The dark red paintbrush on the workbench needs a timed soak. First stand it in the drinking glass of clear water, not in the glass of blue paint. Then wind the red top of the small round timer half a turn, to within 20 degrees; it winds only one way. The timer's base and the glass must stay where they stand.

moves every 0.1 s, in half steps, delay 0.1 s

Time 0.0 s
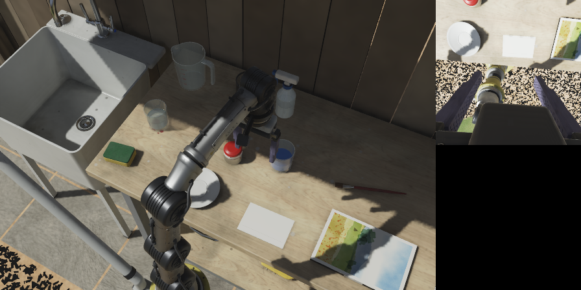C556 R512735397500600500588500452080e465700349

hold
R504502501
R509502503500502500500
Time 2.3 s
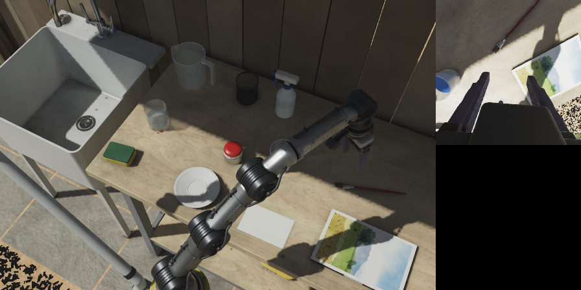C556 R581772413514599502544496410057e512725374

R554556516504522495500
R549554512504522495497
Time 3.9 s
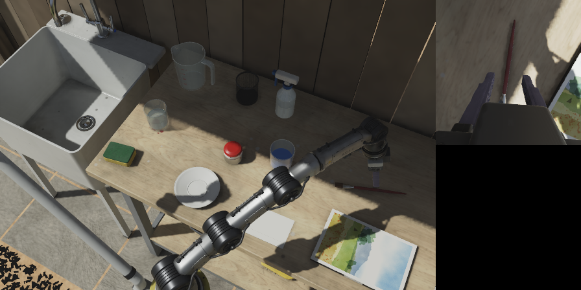C556 R605808419525597496487500401042e528751383

R504512499501506498500
R503506499
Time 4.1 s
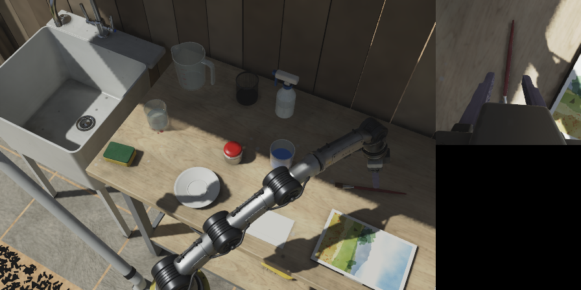C556 R606809419526596496484500401042e528751384

R501502498500502500500
hold
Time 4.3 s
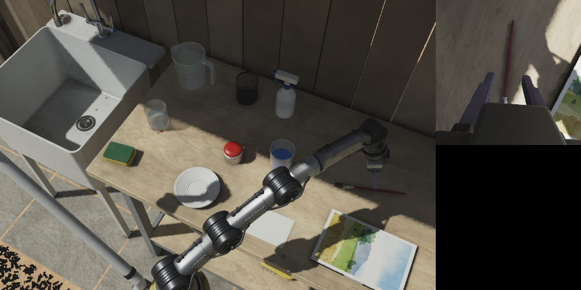C556 R606810419526596496484500401042e528751384

R500500500
hold
R500500500500500500497
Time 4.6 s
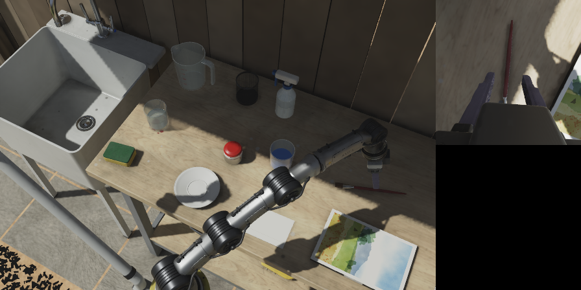C556 R606810419526596496483500401042e528751384

R502502501
R502504501
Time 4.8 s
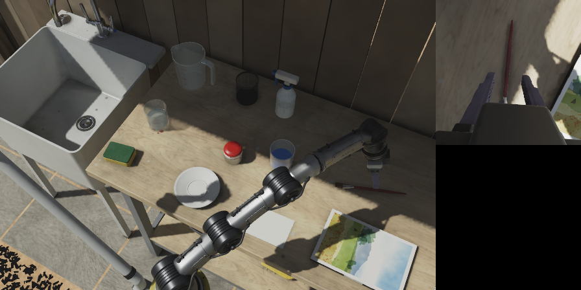C556 R606810419526596496483500401039e528751384

R502508501
R503510499
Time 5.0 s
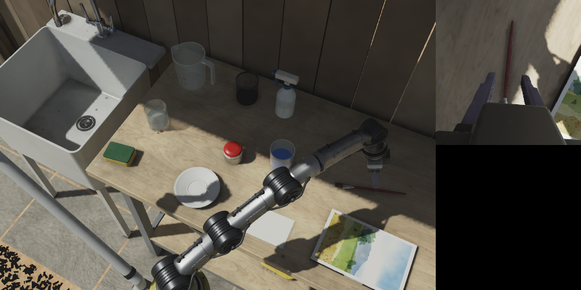C556 R606810419526596496483500401039e528752384

R503512499
R504510499500500500497
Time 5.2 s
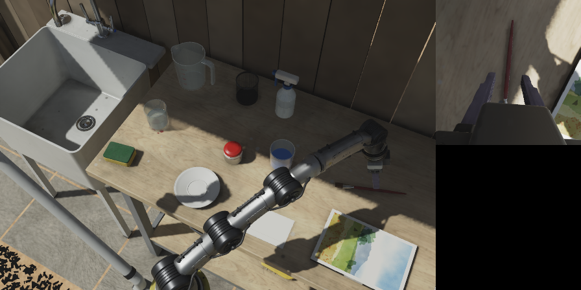C556 R606811419526596496483500401039e529752384

R504510499
R503510499
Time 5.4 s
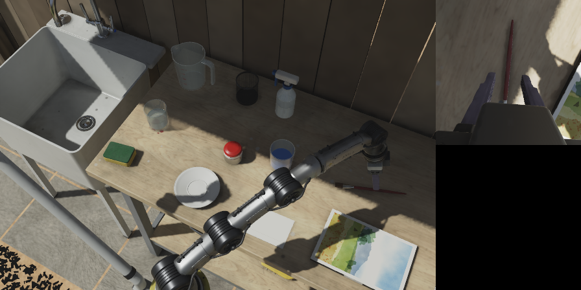C556 R607813419526596495483500401039e529753384

R503512499
R504510499
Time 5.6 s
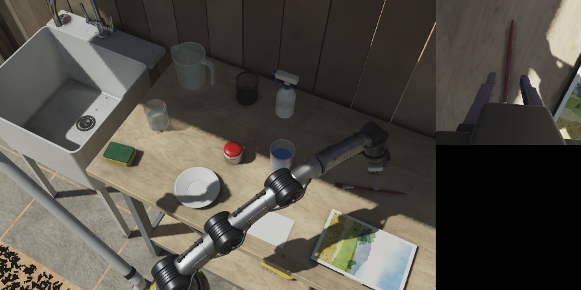C556 R607814419526596496483500401036e529754384

R504510499
R503510499
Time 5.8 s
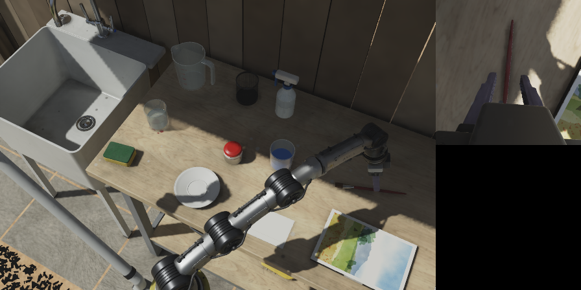C556 R608815419526596496483500401036e530755384

R503512499
R504510499
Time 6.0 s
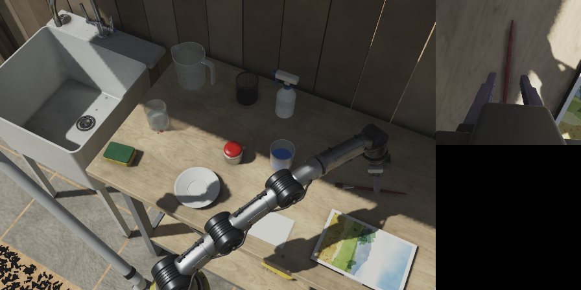C556 R608816419526596496483500401036e530755384

R504510499500500500497
R504510499
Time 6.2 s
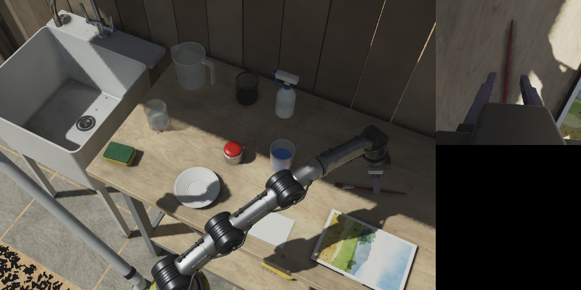C556 R608817419526596495483500401036e530756384

R504510499
R504510499
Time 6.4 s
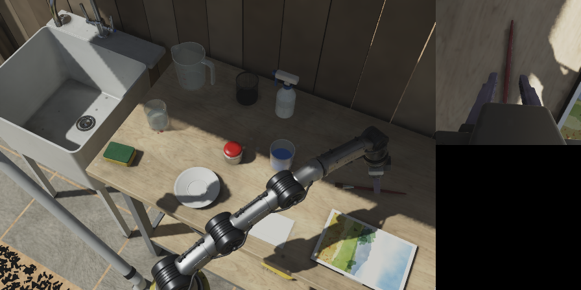C556 R609819418526596495483500401033e531757384

R504510499
R503510499
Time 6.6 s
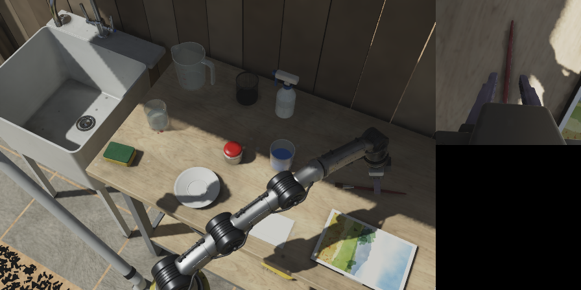C556 R609820418526596496483500401033e531758384

R503510499
R504510499
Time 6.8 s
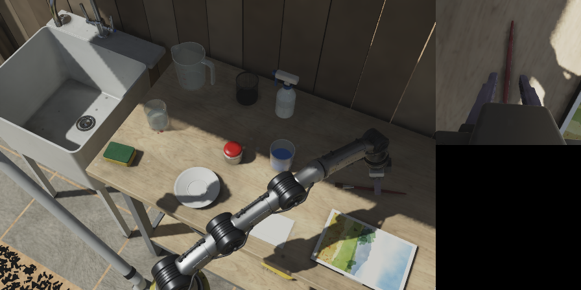C556 R610820418526596496483500401033e531758384

R504510499
R503510499502500501497
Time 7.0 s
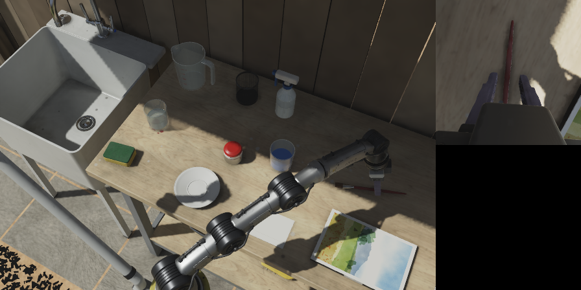C556 R610822418526596495483500401033e532759384

R503512499
R504512499500500500500
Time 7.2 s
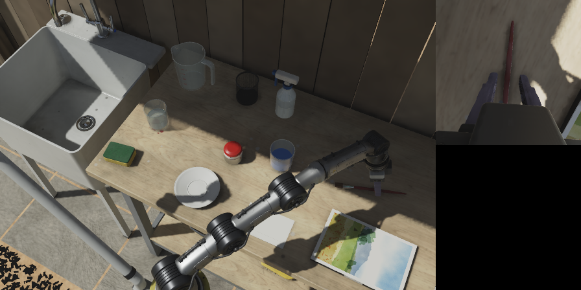C556 R610823418526597496483500401030e532760384

R504512501
R502510501
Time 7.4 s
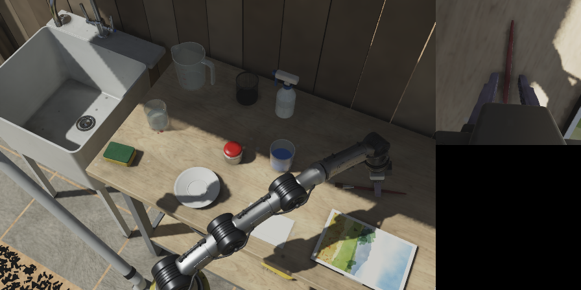C556 R611824418526597496483501401030e532761384

R502506501
R502504501
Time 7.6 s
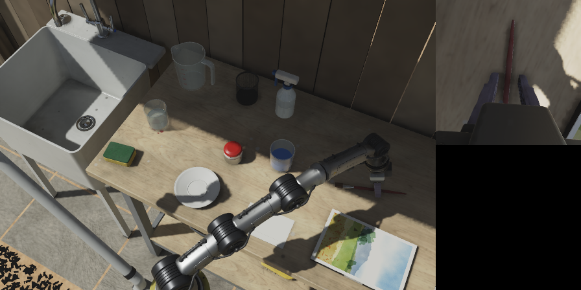C556 R611826418526597496483500401030e533762384

hold
hold
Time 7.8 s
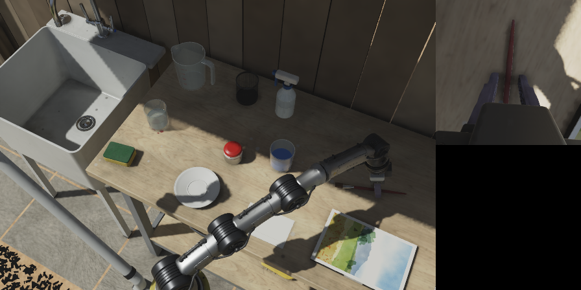C556 R611826418526597496483500401030e533762384

R500500500500500500494
hold
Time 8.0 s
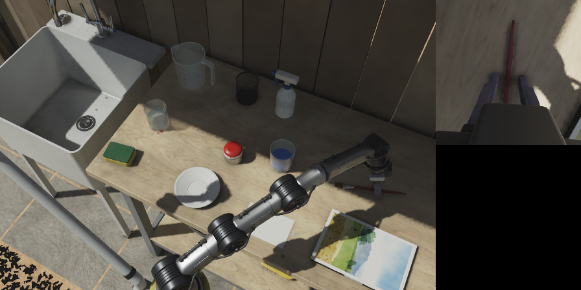C556 R611826418526597496483500401030e533762384

R500500500500500500494
hold
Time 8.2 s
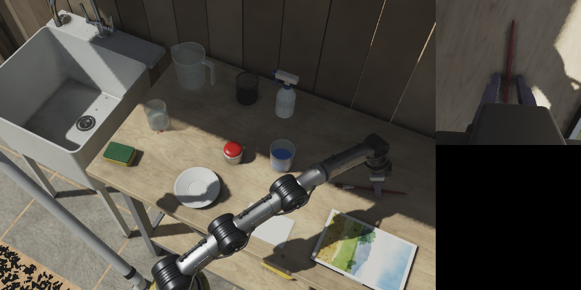C556 R611826418526597496483500401024e533762384

R500502500500500500494
hold
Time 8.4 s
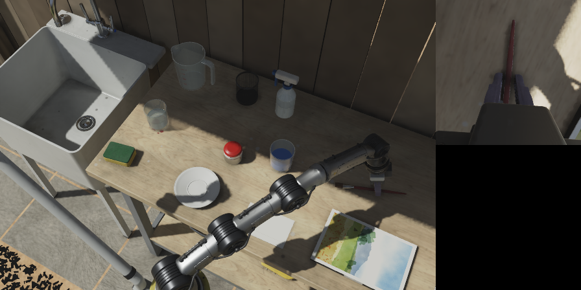C556 R611826418526597496483500401018e533762384

R498500499500500500496
hold
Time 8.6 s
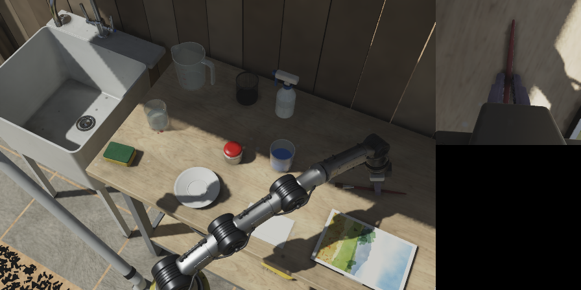C556 R611826418526597496483500401012e533762384

R500500500500500500497
hold
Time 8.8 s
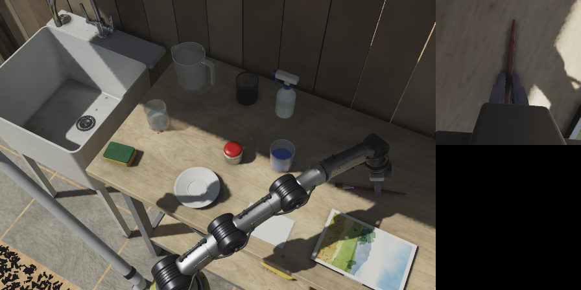C556 R611826418526597496483500401009e533762384

hold
hold
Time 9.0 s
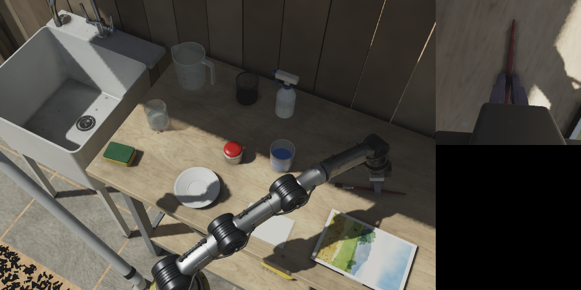C556 R611826418526597496483500401008e533762384

R500492500
R498484499
R494474498
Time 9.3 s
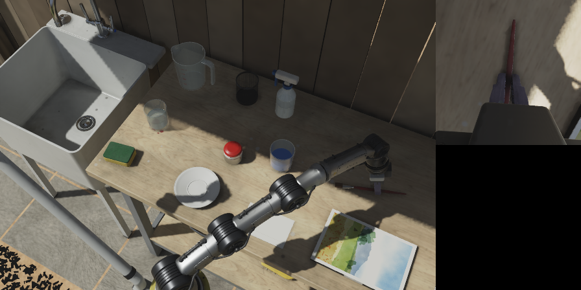C556 R611826418526597496483500401008e533762384

R492464499
R490458498
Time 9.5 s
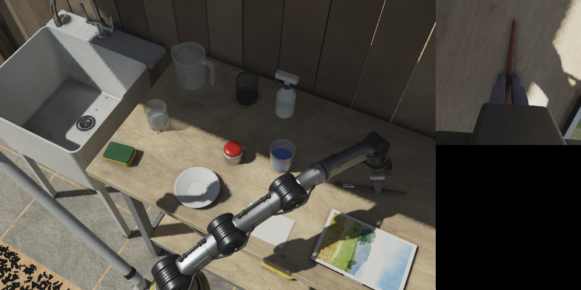C556 R611823418526597496483500401008e532760384

R488452498
R490452498
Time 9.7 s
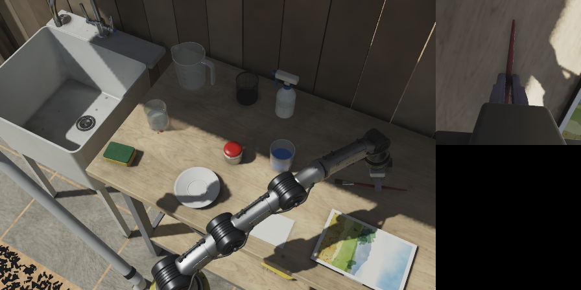C556 R610820418526597496483500401008e531757383

R490452498
R491456497
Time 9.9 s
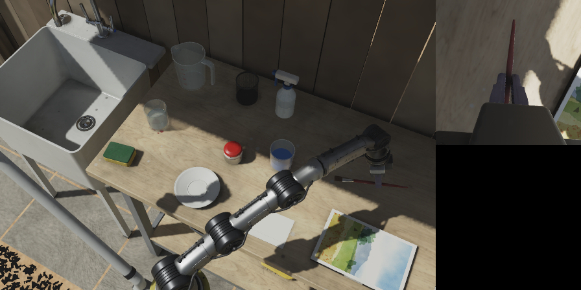C556 R608813418526597496483500401008e530754383

R492462497
R494472498
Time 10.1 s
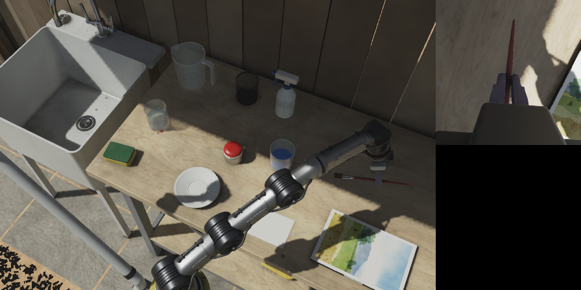C556 R607808417526597496483500401008e529752383

R494482498
hold
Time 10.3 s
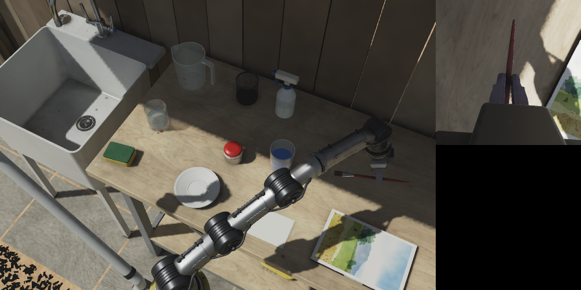C556 R607805417526597496483500401008e529751382

hold
hold
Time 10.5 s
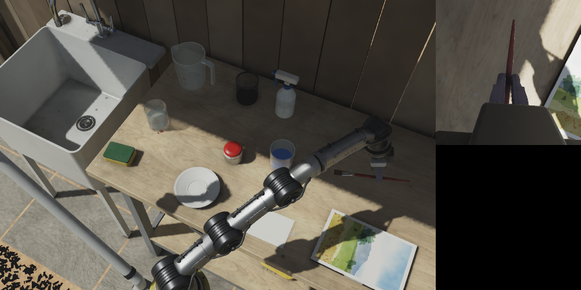C556 R606804417526597496483501401008e528750382

R500500500
hold
R497494503501498498500
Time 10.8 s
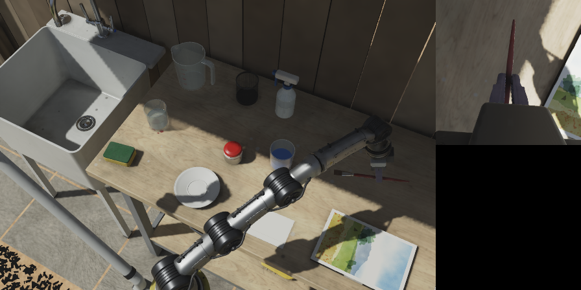C556 R606804417526597496483500401008e529750382

R494488504
R486478508501496496500
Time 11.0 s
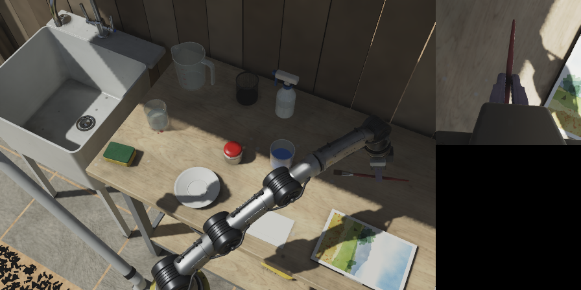C556 R606803417526596496484501401008e528749382

R481470510504494495500
R473462516505490493500
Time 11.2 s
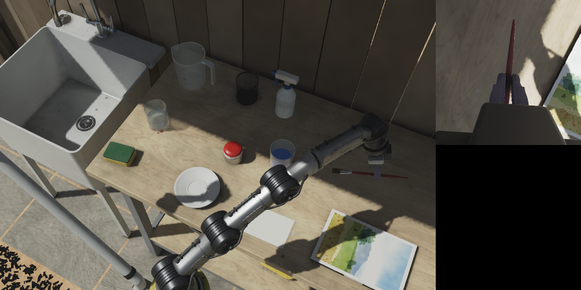C556 R604800418528596498486502401008e526747382

R465460519505488491500
R457452525506488489500
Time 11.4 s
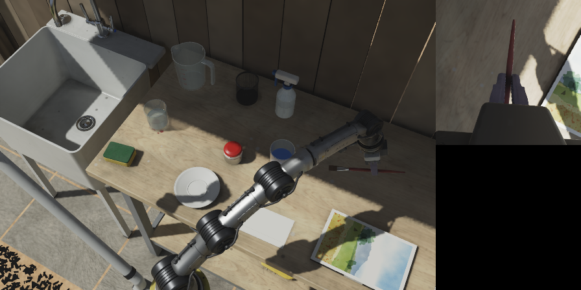C556 R601796420531595501490504401008e522741381

R448450530506488489500
R439452533506486489500
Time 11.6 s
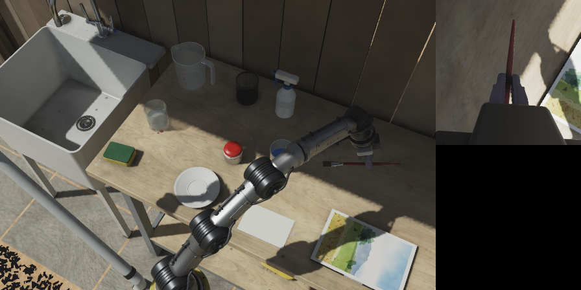C556 R596791423535594504495507400008e516733380

R434454535506484489500
R431456538509484488500
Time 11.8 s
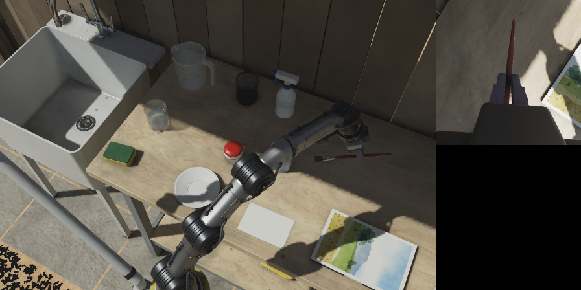C556 R589785427538592508501509400008e509727378

R428458540509484488500
R428462540506484489500
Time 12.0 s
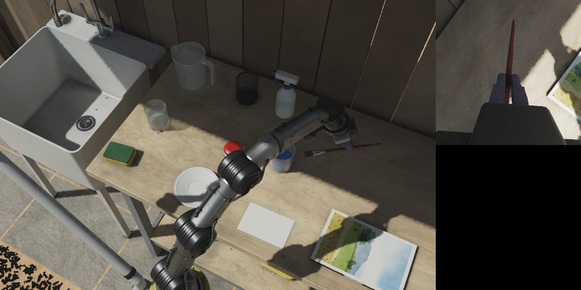C556 R581781431542590514507512401008e502721376

R428466540506484489500
R428470540509484488500
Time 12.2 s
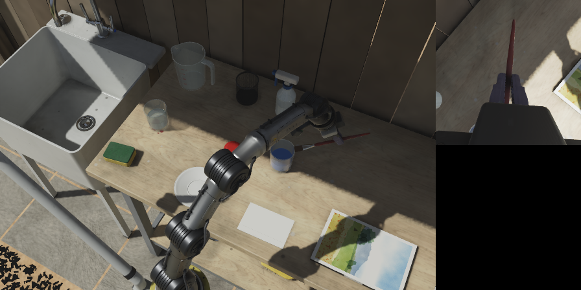C556 R573777436545587518514513402008e495716375

R429472538509484488500
R428472540507484488500
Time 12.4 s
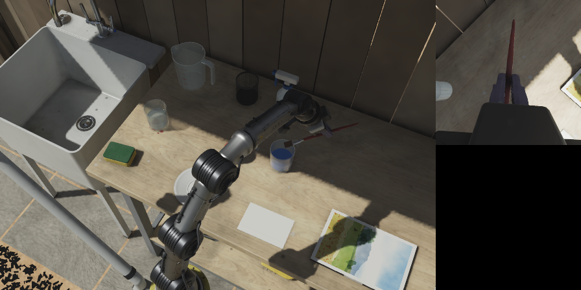C556 R567774439547585523519515403008e488713373

R425474541507484488500
R424478540508484490500
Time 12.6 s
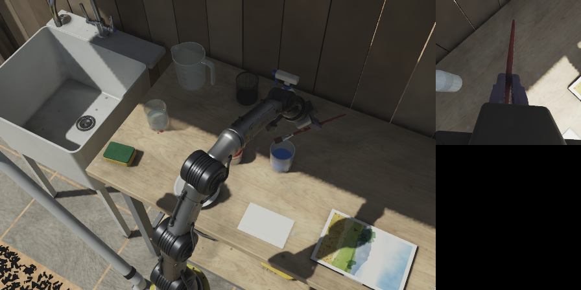C556 R557770445551581529527517405008e482710370

R422480539508484490500
R422482539507484488500
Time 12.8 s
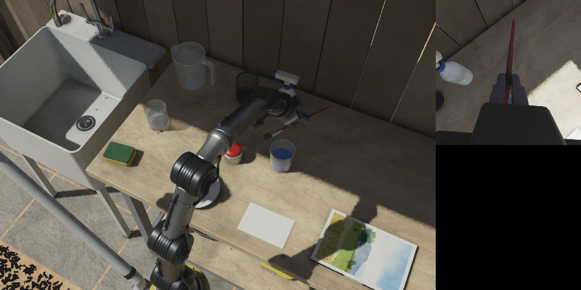C556 R549768449552578535534518408008e477708368

R420486537507484488500
R420488539508484490500
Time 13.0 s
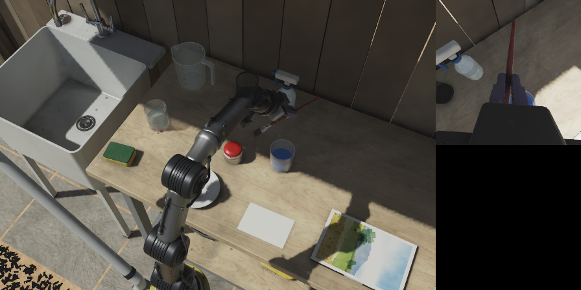C556 R540766454554574540540519410008e473707366

R419486541508484490500
R421486541507484488500
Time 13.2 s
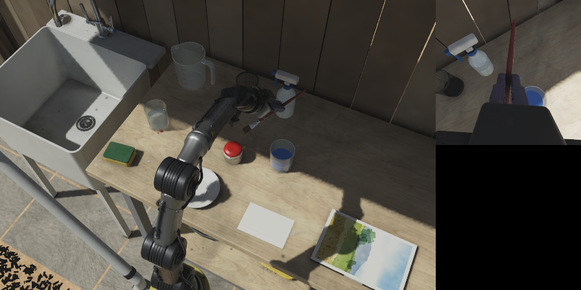C556 R531765458554571545546520414008e469707365

R424488540507484488500
R423492542509484488500
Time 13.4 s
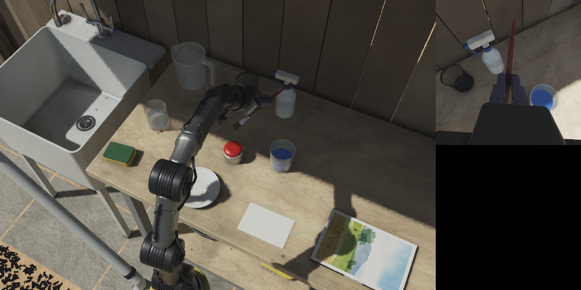C556 R523763463555567550552519417008e466706364

R420494543509484488500
R418496543507484488500
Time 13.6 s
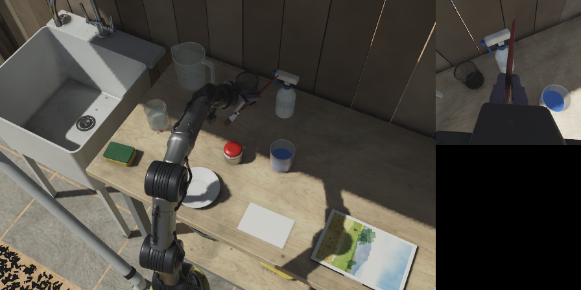C556 R516763466555564554557519420008e464707364

R418496543507484488500
R421498541508484490500
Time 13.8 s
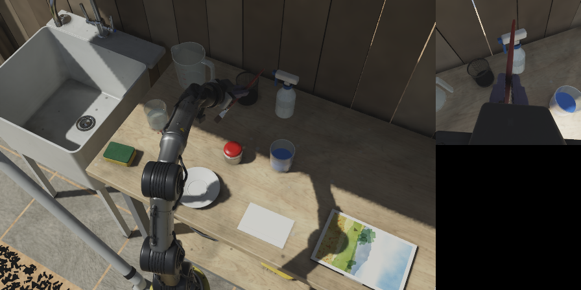C556 R507762471555559559562518424008e461707364

R422500539508484490500
R419502541507482488500
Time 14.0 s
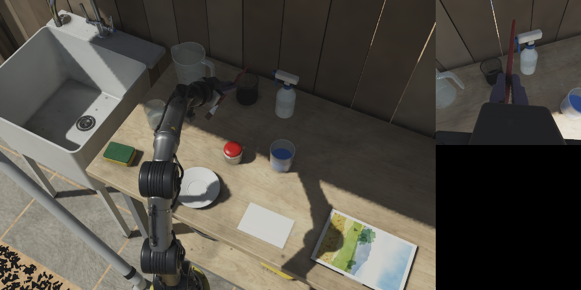C556 R496762477553554565569517429008e459708365

R418504543507482488500e479508522
R418504543509484488500
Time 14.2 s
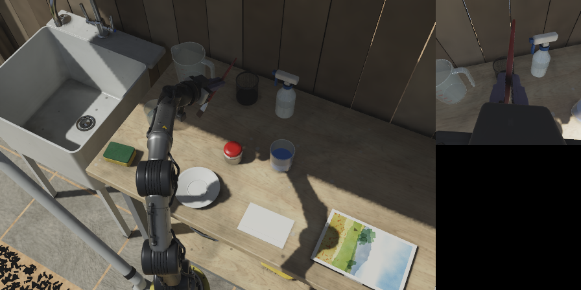C556 R487762481551550570574515435008e457710367

R418504543509484488500
R419506541507484488500
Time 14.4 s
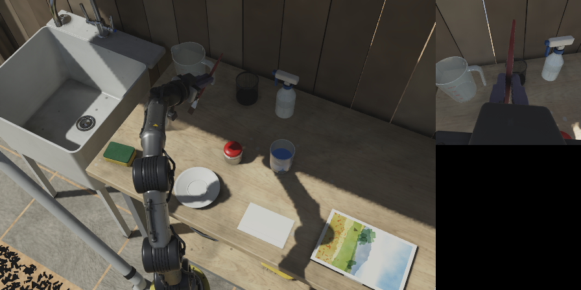C556 R478763486549545574578514439008e455711370

R420508539507484488500
R420510539509484488500
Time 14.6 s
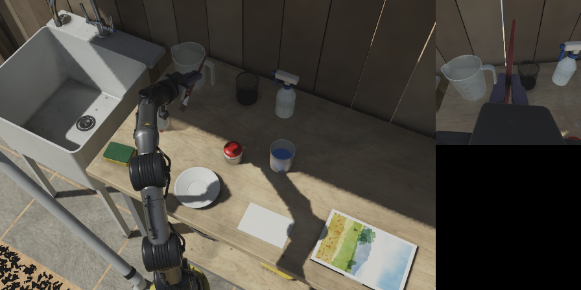C556 R472763490548542577582512443008e452713373

R422512539509484488500
R425514536507484488500
